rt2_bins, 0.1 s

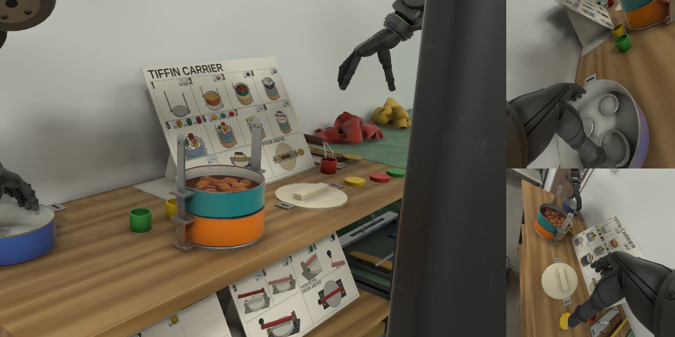R 517 -155 242, 0 0 -100, 28 96 0, 81, tips 13 -10 103, 18 89 104, 3 89 105, -11 90 102, -24 88 86. L 391 532 43, 1 0 -100, -85 52 -1, 81, tips 12 24 95, 18 -103 96, 3 -103 97, -11 -104 94, -24 -100 76. Base. Camera -537 379 414, 92 -26 -29, -26 -96 3

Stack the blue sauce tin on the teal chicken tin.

0 128 128 128 128 128 128 0 128 128 128 128 128 128 128 128 128 128 128 128 128 128 128 128 128 127 128 128 128 0 128 128 128 128 128 128 128 128 128 128 128 128 128 128 128 128 128 128
